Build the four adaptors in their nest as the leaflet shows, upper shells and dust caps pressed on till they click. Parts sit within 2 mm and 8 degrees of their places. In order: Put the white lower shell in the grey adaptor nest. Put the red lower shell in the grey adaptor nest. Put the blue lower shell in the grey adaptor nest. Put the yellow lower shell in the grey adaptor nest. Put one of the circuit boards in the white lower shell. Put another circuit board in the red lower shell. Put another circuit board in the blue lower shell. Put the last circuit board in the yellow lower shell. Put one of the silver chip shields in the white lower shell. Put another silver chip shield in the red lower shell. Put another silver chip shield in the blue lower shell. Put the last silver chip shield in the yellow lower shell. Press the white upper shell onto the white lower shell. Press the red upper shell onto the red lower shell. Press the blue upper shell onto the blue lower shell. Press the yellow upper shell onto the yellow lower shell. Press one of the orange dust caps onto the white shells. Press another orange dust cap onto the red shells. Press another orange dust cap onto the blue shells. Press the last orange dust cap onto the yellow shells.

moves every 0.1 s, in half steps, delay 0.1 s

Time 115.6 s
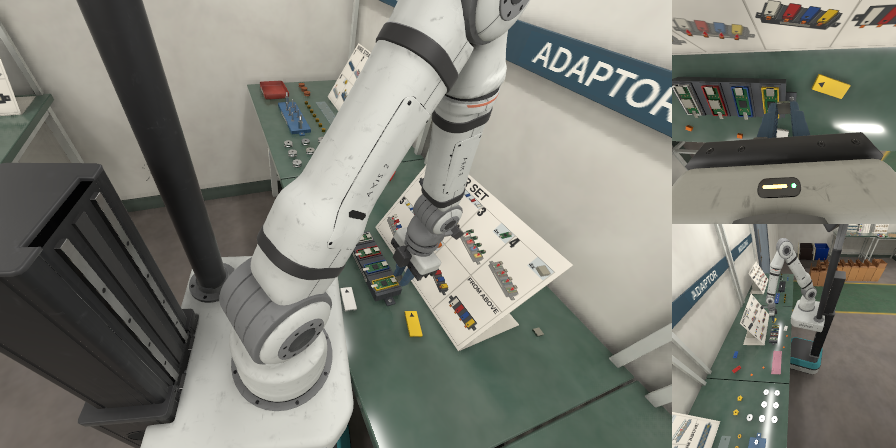C545 R546654356492600503541506409018e526508334

R459528567501510504500
R476528540501506502500
R488524520
R496516508
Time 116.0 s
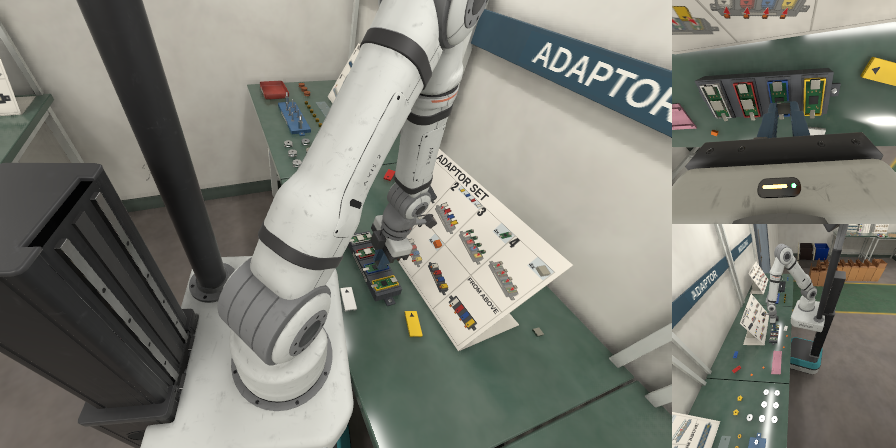C545 R536660370491600503534506406018e524513346

R500510503
R501504502
hold
hold
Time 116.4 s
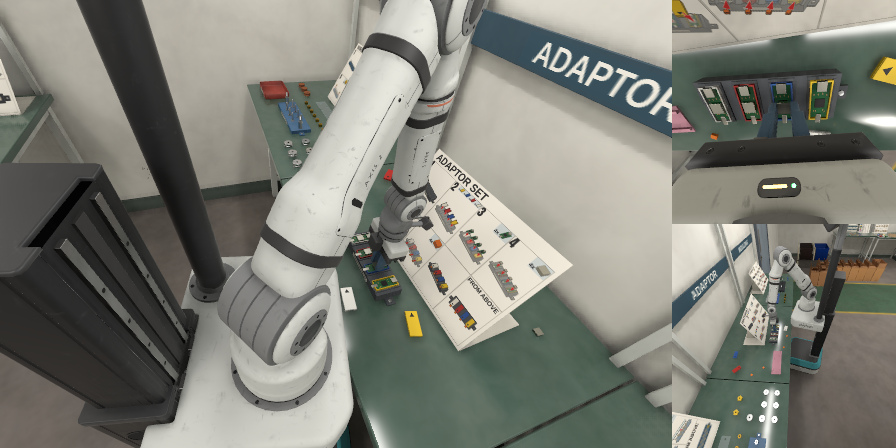C545 R536662371491599504534507406018e525514348

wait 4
R500504500500502500500
R500508500
R500508500
R498506501
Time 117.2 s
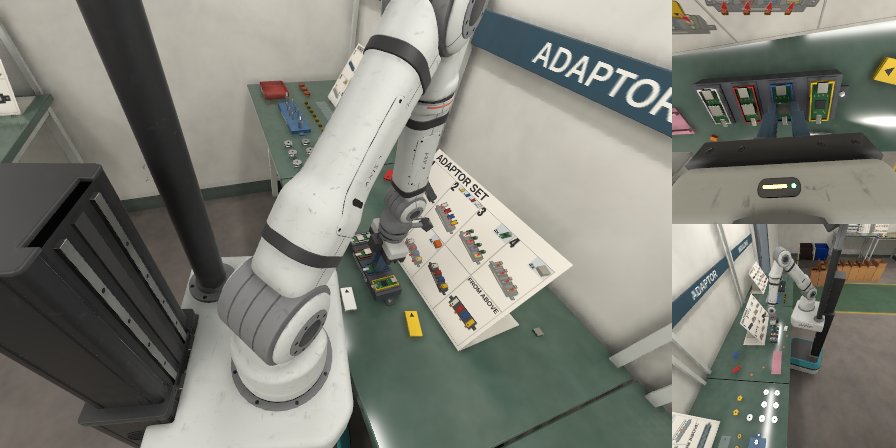C545 R536664371491599504533507406018e525515349

R497502503
R494500502
R494502502496502493500
R497502500494502487500
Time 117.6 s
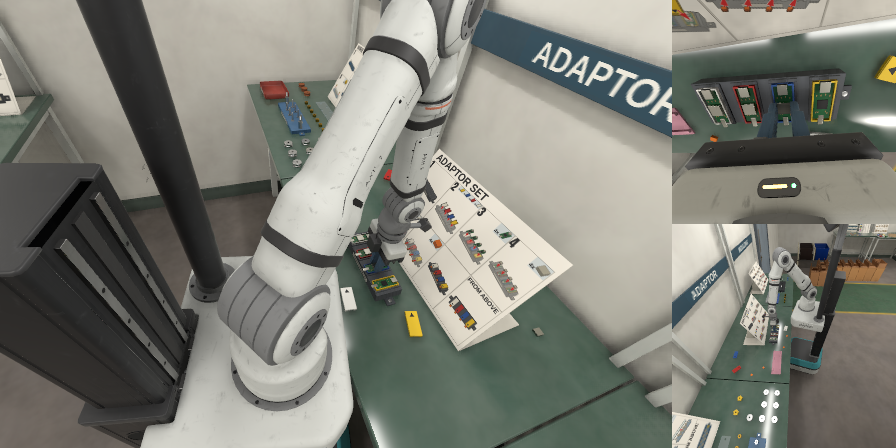C545 R535664371491600504533506406018e525516350

R500502500494500487500
R503500500496500493515
R503500500499500496507
hold
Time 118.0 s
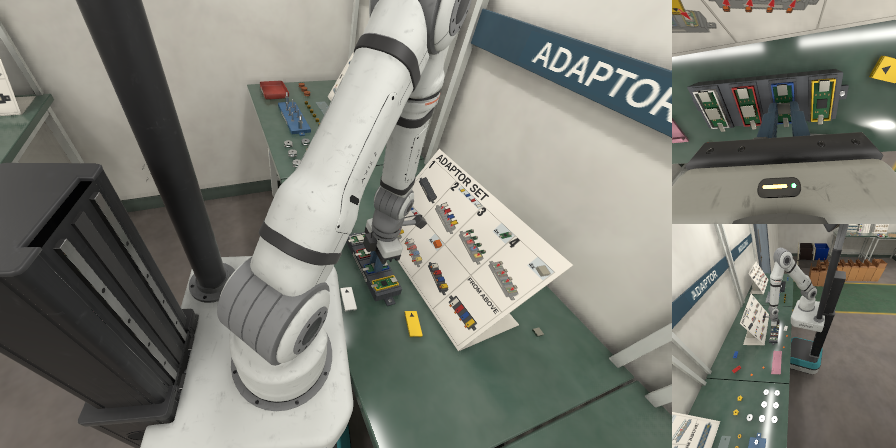C545 R536664371499600500533501405019e522515352

hold
hold
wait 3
R502484496
R507470489498500501534
